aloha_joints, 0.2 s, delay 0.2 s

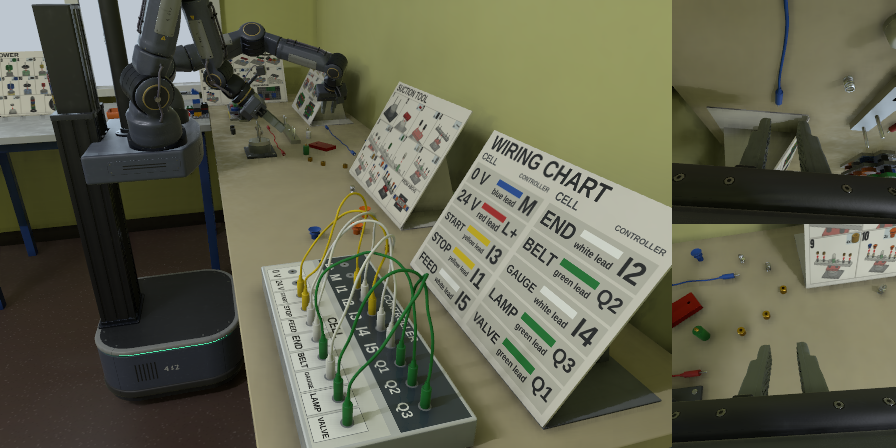R joints -23 23 -10 146 39 -39 -32, 409 -168 922, 72 -3 -69, -5 -100 0, 26. L joints 5 74 31 45 -85 92 -60, 658 264 870, 0 60 -80, -100 -1 0, 26. Torso joints 503. Base. Camera 218 -1594 1267, 22 88 -42, 97 -25 0
[0.082, 1.289, 0.537, 0.791, -1.482, 1.603, -1.052, 0.24, -0.408, 0.393, -0.181, 2.548, 0.672, -0.673, -0.553, 0.23, 0.503, 0.000, 0.000, 0.000]

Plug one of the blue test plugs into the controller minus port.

[0.056, 1.373, 0.405, 0.700, -1.587, 1.608, -1.077, 0.24, -0.408, 0.393, -0.181, 2.548, 0.671, -0.673, -0.553, 0.23, 0.503, 0.000, 0.000, 0.000]
